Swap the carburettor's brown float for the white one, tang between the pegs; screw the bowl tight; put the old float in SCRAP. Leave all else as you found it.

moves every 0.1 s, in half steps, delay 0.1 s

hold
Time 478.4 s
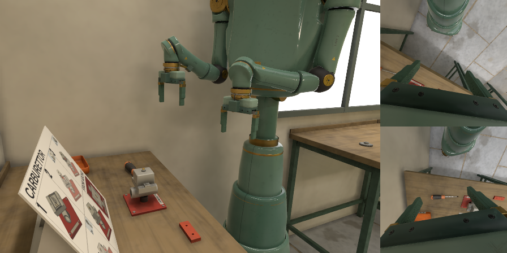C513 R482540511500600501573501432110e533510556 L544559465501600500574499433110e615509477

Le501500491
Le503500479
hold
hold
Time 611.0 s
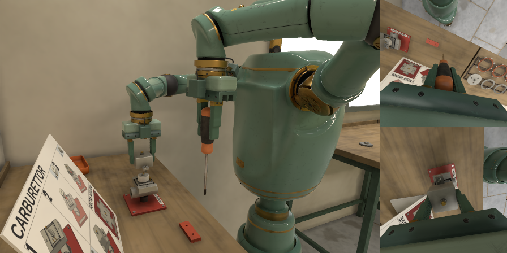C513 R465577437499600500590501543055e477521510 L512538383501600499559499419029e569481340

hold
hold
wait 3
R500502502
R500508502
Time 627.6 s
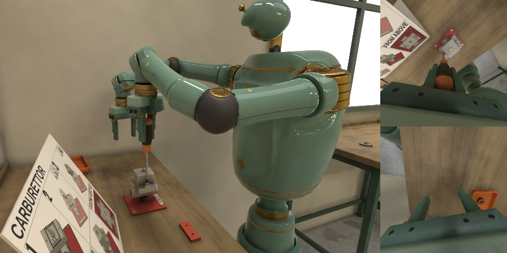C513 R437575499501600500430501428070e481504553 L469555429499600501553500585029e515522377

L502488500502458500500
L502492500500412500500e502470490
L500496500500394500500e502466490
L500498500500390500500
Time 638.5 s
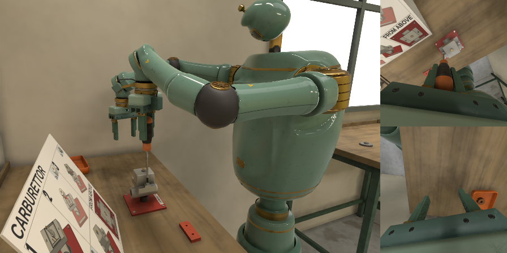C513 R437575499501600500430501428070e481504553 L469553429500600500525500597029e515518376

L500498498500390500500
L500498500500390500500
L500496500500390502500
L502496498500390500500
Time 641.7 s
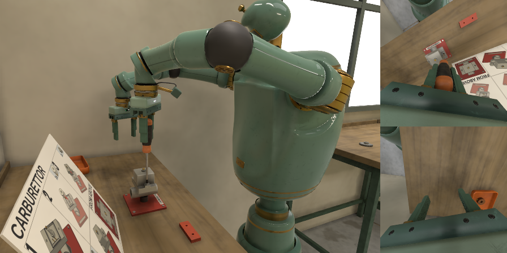C513 R437575499501600500430501428070e481504553 L471555428500600499455499410029e518493374

L500506498500612500500
L500506500500612500500
L500506500500614500500
L500506500500614500500
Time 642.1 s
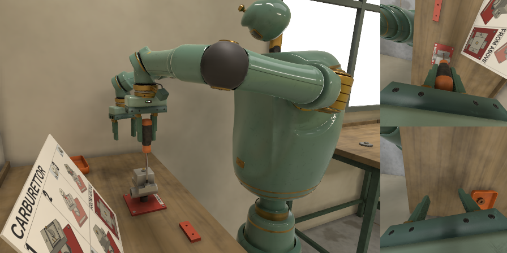C513 R437575499501600500430501428070e481504553 L470555428500600499407499464029e517500374

L500506500500612500500
L502506500502614500500
L502506500502614500500
L502504502502612500500
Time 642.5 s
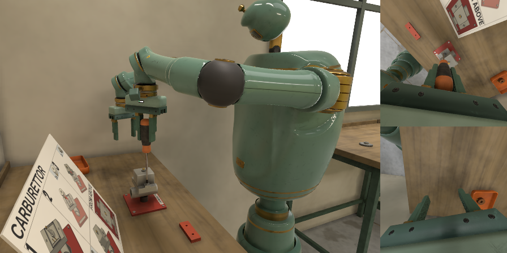C513 R437575499501600500430501428070e481504553 L469555428499600499412499548029e516508373

L502506502500612500500
L502506502502614500500
L502506500502614498500e498550510
L502506502502614498500
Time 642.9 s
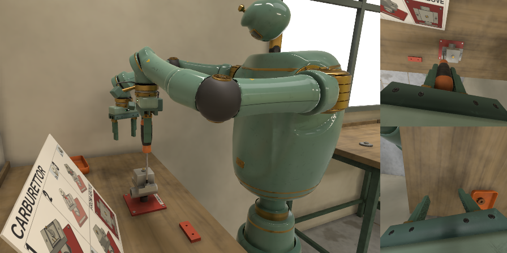C513 R437575499501600500430501428070e481504553 L469555429499600500478500598029e515516375

L502506500502614498500
L504504500502606500500e500514500
L502496500502566500500
L502490500502516498500
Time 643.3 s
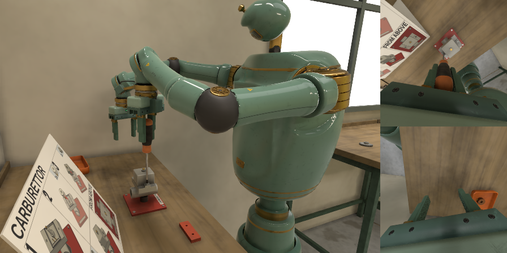C513 R437575499501600500430501428070e481504553 L470555429499600501553500585029e515522376

L502488502500456498500
L502492500500410500500
L500496500500394500500
L500498498500390500500
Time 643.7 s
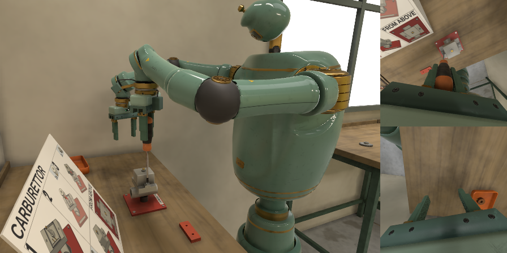C513 R437575499501600500430501428070e481504553 L470554429499600501514499599029e515517375

L500498498500388500500e504470494
L500498500500390500500
L500498500500390500500
L502498500500390500500
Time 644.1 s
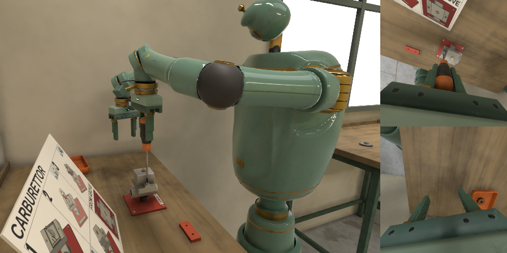C513 R437575499501600500430501428070e481504553 L469554428499600500435499576029e516509374

L502498498500390500500
L500498498500390500500
L502498500500390500500
L502496500500390500500
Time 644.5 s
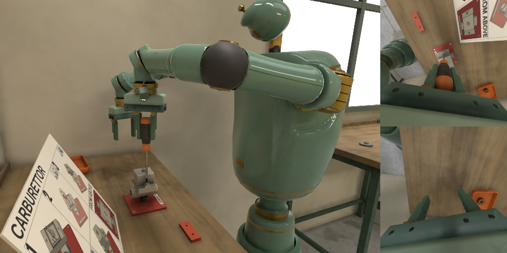C513 R437575499501600500430501428070e481504553 L470554428499600499400499500029e517500373

L502496498500388500500
L502498500500388500500
L502498500500390500500
L502498500500390500500
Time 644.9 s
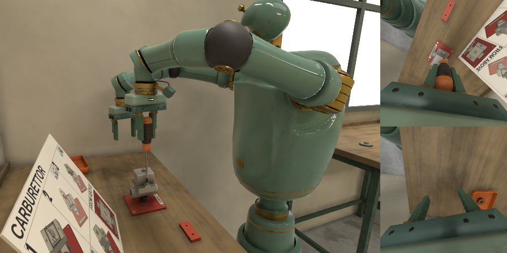C513 R437575499501600500430501428070e481504553 L470554428500600499435499424029e519491375

L502498500502390500500
L502498500500390500500
L504498502500390500500
L502498502500390500500e507470518
